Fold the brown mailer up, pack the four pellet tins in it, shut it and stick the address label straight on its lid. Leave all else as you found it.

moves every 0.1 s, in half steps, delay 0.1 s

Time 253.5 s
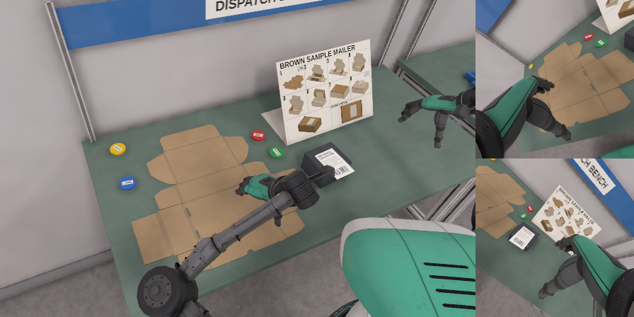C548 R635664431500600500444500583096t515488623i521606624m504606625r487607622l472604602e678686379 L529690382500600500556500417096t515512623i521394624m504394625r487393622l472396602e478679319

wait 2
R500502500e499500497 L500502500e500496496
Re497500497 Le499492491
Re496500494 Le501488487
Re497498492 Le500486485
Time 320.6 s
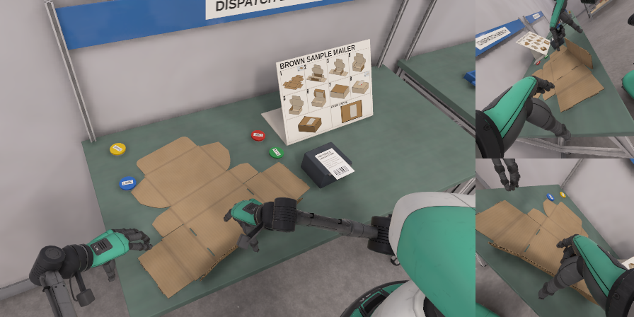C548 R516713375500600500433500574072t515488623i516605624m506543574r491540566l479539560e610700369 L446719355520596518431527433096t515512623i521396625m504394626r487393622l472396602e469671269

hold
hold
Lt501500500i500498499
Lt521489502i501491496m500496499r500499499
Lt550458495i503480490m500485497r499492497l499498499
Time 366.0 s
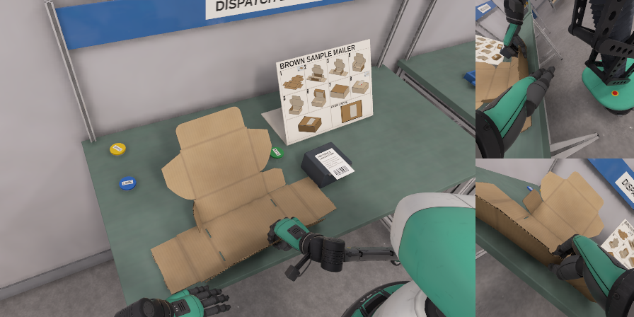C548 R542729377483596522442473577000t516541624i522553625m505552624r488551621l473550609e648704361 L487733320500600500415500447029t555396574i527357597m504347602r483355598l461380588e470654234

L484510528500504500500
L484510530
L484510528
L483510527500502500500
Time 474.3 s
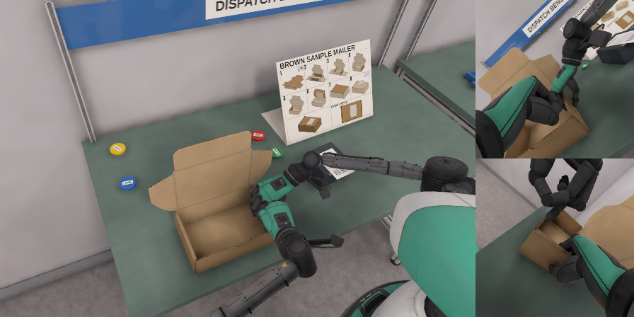C548 R534729400479597489414476454005t515540622i520560625m505561625r487560621l472561610e640669393 L538710385487589544524546415000t530445584i519464619m506456574r490460566l478462560e483687289

Rt499507498 L504520510t491510497
Rm500497499 L503518508t491510498
Lt491510497i498490504
Lt491510498i499492503
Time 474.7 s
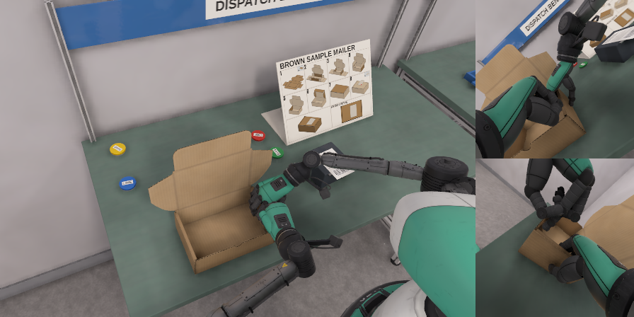C548 R534729400479597489414476454005t515540622i520560625m504560625r487560622l472561610e640669393 L538713386487589544524546415000t530446584i519463620m506456574r490460566l478462560e484688289

Lt491509497
Lt491510498
L500502504t491509497i498490505
L500504511t491510498
L500504515t491509497
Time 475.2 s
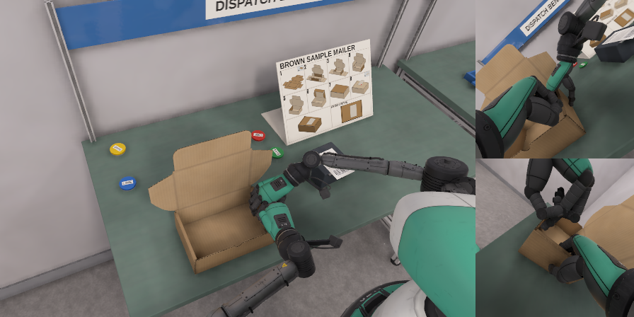C548 R534729400479597489414476454005t515540623i520560625m504560625r487560622l472561610e640669393 L538713387487589544524546415000t530446584i519463620m506456574r490460566l478462560e484688290

Lt491509498i499494503
Lt493507497
Lt492505495i499494503
Lt492504496
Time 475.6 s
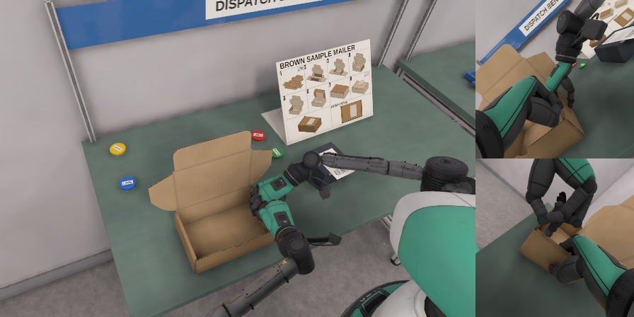C548 R534729400479597489414476454005t515540623i520560625m504560625r487560622l472561610e640669393 L538714388487589544524546415000t530448585i519463620m506456574r490460566l478462560e485688290

L500502500t492506496
L500508500t492507497
L500512500i499493503
L500514500t492508498
L500516500t492507496
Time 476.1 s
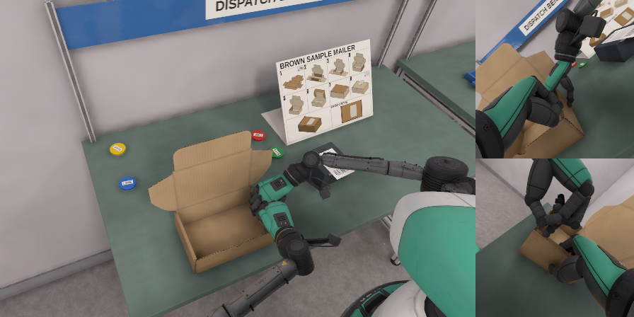C548 R534729400479597489414476454005t515540623i520560625m504560625r487560622l472561610e640669393 L538715388487589545524547415000t530448585i519464620m506456574r490460566l478462560e485688290

L500518500t492508498i498490504
Lt492507496i498489505
Lt492508498i498487505
L498518499t492507496i497486506
Ri500495499m500499500l500498499 Lt492508498i497484506
L497518501498498499500t492507496i497483506
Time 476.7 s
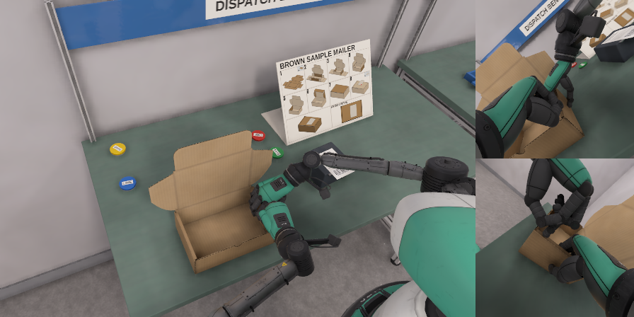C548 R535729400479597489414476454005t515540623i520560625m504560625r487560622l472561610e640669393 L539715388487588545524547415000t530448585i519463620m506456574r490460566l478462560e485689289

L497516503t492504496i497482506
Lt492504495i497482506
Lt492507497i497481506
Lt492507496
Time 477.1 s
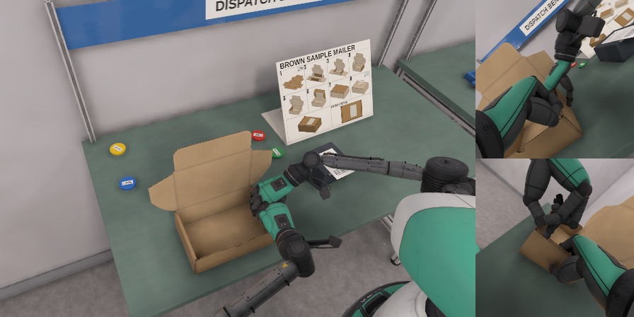C548 R535729400479597489414476454005t514540622i520560625m504560625r487560622l471561609e640669393 L539715388487588545525547415000t530447585i519460622m506456574r490460566l478462560e485689289

Lt492508498i496480506
Lt493506497i496478506
Rt502513495i500491497m500497499 L497512503i496477506
R499502504501500498500t503522489i500486494m500494497r501498499l502498500 L495502502i496476506
R499500504t504524488i500485494 L495490502i496477506
Rt503524488i499484494m501493497r500497499 L496480500i496476506
R499498502502502501500t503523489r500498500l500497499 L494472493i498487504
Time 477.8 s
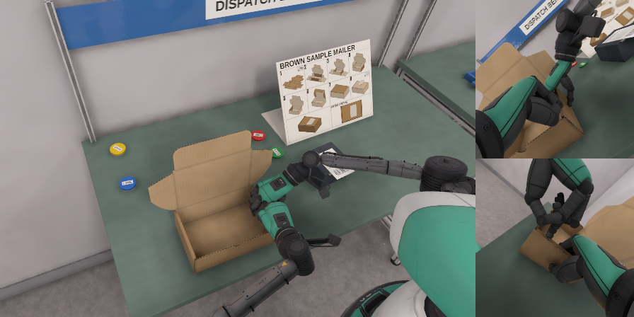C548 R534730401480597489414477454003t516541622i521560625m504560625r488560621l472561610e640669393 L538713388487589544525546415000t530446586i518455624m506456574r490460566l478462560e485688290

L487470484t491510497i499495502
L479468477t492509495i499497501
R498500499500500500500i500483493r500498499 L476468473i499497501
L468470472500504500500t492508495i499494502
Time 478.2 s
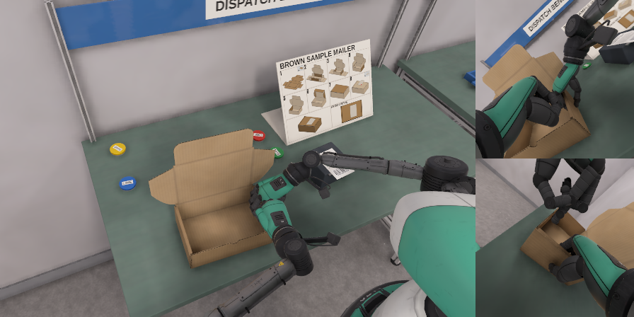C548 R534729401480597490414478454003t516541622i520560625m504559625r488559622l472559609e640669393 L534707384487589544525546415000t530448586i518459622m506456574r490460566l478462560e481686286

L454476471502510501500t493506497e454462443
L440480467506516500500t493506496
L435482463508520501500t492507495
L433482462508520501500t493505496
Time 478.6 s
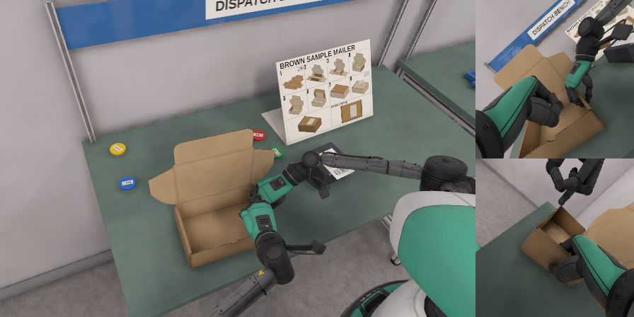C548 R534730401480597490414478454003t516541622i521560625m504559625r487559621l472559609e640669393 L523703378491587548516549414000t530448586i519463620m506456574r490460566l478462560e472677271

L435482463508520501500t492504494
L435484463506520500500t492507495
L435484463506520500500
Rr500499500l502499500 L432484466509520499500t492508497
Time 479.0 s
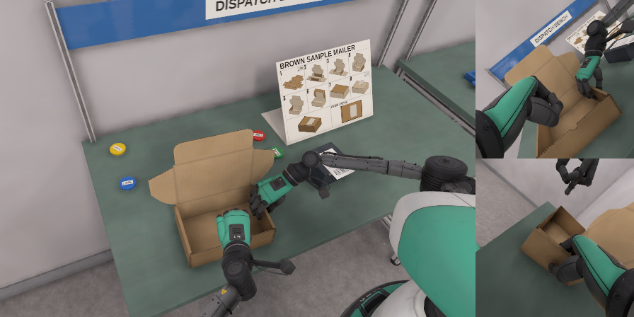C548 R534730401480597490414478454003t516541622i521560625m504559625r487559621l472559609e640669393 L510699370497584554503554416000t530448586i519463620m506456574r490460566l478462560e467664251

L426492470512524498500t492507495
L421500477512526498500
L418500480513528499500t492508497
Rt501523488l499500500 L417500482513528499500t492507495
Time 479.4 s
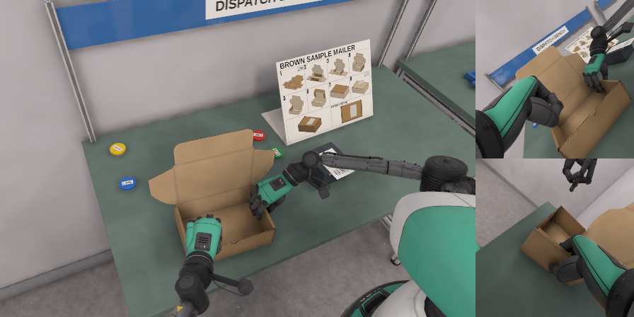C548 R534729401480597490414478454003t516541622i521560625m504559625r487559621l473559609e640669393 L494698365508579560489561421000t530448586i519463620m506456574r490460566l478462560e469654238

L418502480512528496500
L430502481510524497500t492507497
L461500489507514499500t492507495
hold
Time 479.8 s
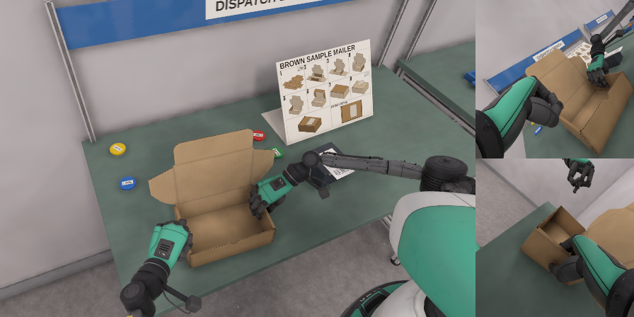C548 R534730401480597490414478454003t516542622i521560625m504559625r487559621l472559609e640669393 L481698362519575564478566428000t530448586i519463620m506456574r490460566l478462560e469653236

Ri499482493l501499500 Lt492507497
Lt492507495
hold
L500500500t492507497
R501498498 Lt492507495
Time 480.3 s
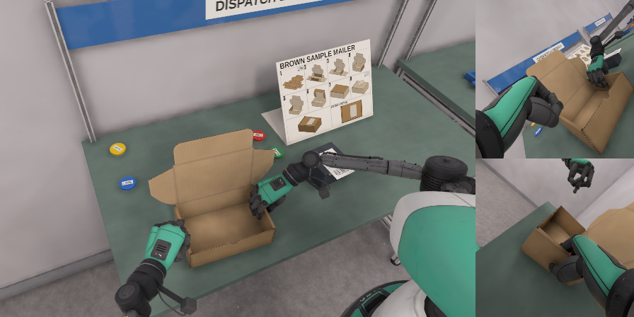C548 R534730401480597490414478454003t516542622i520560625m504559625r487559622l473559609e640669393 L481698362519575564478567429000t530448586i519463620m506456574r490460566l478462560e469653236

hold
Lt492507497
Lt492506495
Lt492507495
Lt495506497i499494502
Lt495505501i498490505m500500503
Lt496511518i497475508m500500516r500501509l500501503
Lt491533536i497448510m498483539r499496532l500502520
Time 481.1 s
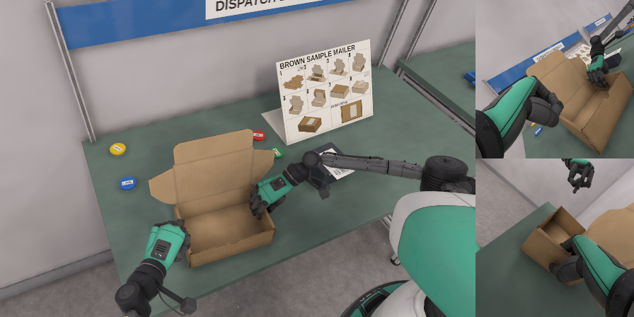C548 R534729401480597490414478454003t516542622i520560625m504559625r487559622l473559609e640669393 L481698362519575564478566429000t528451589i518454624m506457579r490461568l478462560e469653236

Lt493557535i501445502m498450547r498465553l497481544
Lt490551521i503457497m498444535r496438545l493447544
Rt502522489l499499500 Lt492535503i505478496m500458513r498443525l493434523
Li503490497r500468504l497456502
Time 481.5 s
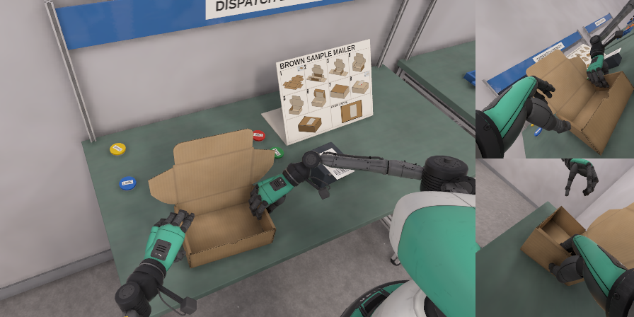C548 R534729401480597490414478454003t516542622i520560625m504559625r487559622l472559609e640669393 L481698362519575564478566429090t518506625i519398625m504404626r487409624l472418610e469653236

Lt498506498m500490499r501487498l501482494
Lt499503499r500492498l501493496
R502498501i500481492l500498500 Lt500494501i500505501m500502500r500498499l500498499
R508498507500498500500 L495500502500504500500t500491502i500506502m500503500r500505500
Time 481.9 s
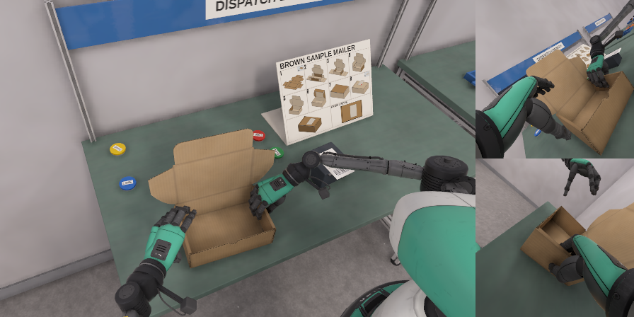C548 R534729401480597490414478454003t516542622i519560625m504559625r487559622l472559609e640669393 L481698362519575564478567429096t515511623i521395624m504395626r487395622l473401605e469653236

R516498515500496500500 L487502506503508499500t500483503i500510503m500505500r500508500l499502501
R520500519500494500500 L484504507503510497500t500495500i500505500r500502500l499503502
R520498521500494500500 L484504507503510497500t500495500i500509500m500507500r500504500l500507503
R520498519500494500500 L484504509503510499500t500494499i500507499m500511500r500509500l500511502
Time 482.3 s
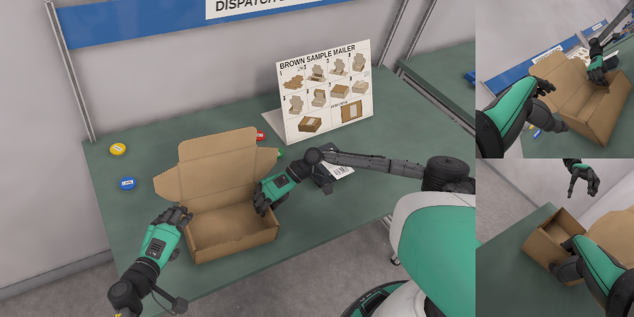C548 R538729404480597490416478451003t516542622i519560625m504559625r487558621l472558610e641669393 L478699363524573564475568431081t516499625i521406626m504401626r487401622l472406608e469655238

R520498519500494500500 L484504509504510500500t499490500i500510500m500512500r500511500l500510502
R522500520500494500500 L484504507504510500500t500490500i500510500m500512500r500511500l500511500
R520498519500492500500 L484504507505510498500t500490500i500510500m500512500r500511500l500511500
R520500519500494500500 L482504508503510497500t500491500i500510500m500512500r500511500l500510500
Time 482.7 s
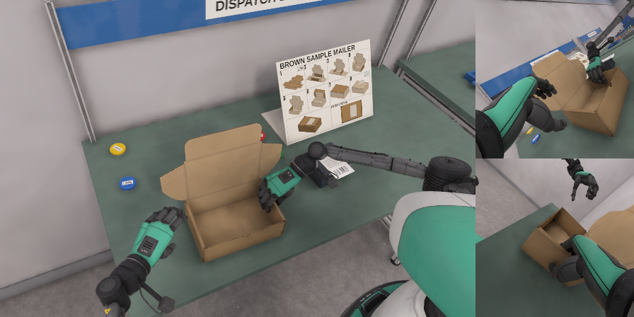C548 R542729408481597489418478447003t516542622i519560625m504559625r487558621l472558610e642669393 L475699365529571564470570435056t515488625i521418626m504416626r488415622l473421609e468658242

R520500519500494500500e501494503 L482504508503510499500t500498500i500504500m500505500r500505500l500504500
R522500522500494500500 L484504509503508499500t500498500i500505500m500505500r500505500l500504500
R520498521500494500500t501522489l501499499 L486504507503508499500t500497500i500507500m500506500r500506500l500504500
R513498512 L491502505503506499500
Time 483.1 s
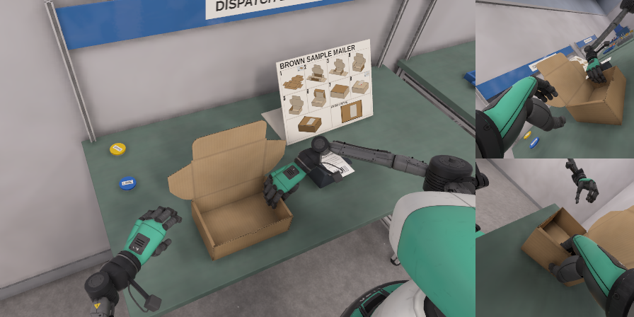C548 R547729412481597488421477443003t516542622i519560625m504559625r487558621l472558609e642668393 L472700367534569563467572439044t515484625i521425626m504425626r488424622l472428609e467661247

L495500502t500495500i500507500m500506500r500506500l500505500
Lt500495500i500507500m500506500r500506500l500505500
Lt500494500i500507500m500506500r500506500l500505500
R500500500 Lt500494500i500507500m500506500r500506500l500506500
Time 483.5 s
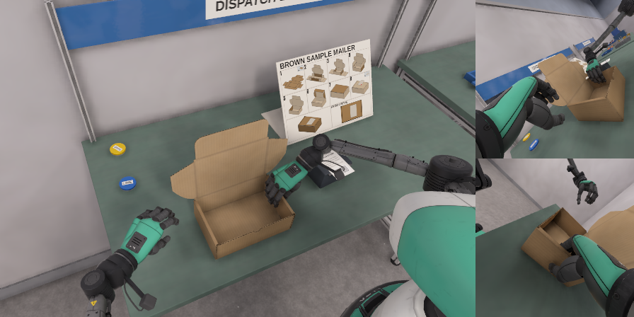C548 R547729413481597488421478443003t516542622i519560625m504559625r487558621l472558609e642668393 L471700367535569563466573440029t515478625i521434626m504433626r488431622l472434610e467661248

Lt500494500i500507500m500506500r500506500l500506500
Lt500494500i500507500m500506500r500506500l500506500
Lt500494499i500507499m500506499r500506500l500506500
Lt500494499i500507499m500506499r500506500l500506500
